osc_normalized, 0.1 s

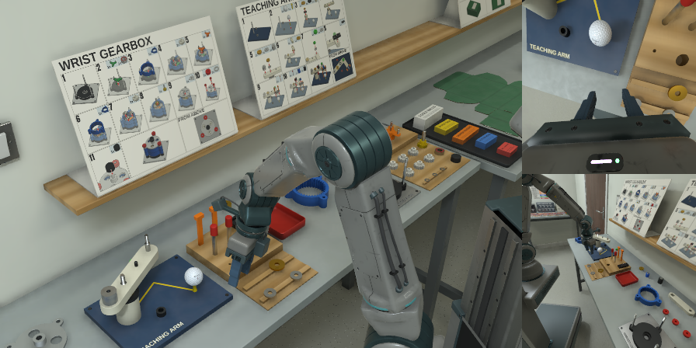R 274 -336 98, 22 1 -98, -63 -76 -15, 47. Base. Camera 473 632 989, -21 -82 -54, -97 25 0

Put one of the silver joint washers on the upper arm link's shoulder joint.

[-0.110, -0.003, -0.062, 0.010, 0.097, -0.125, 0.14, 0.000, 0.000, 0.000]
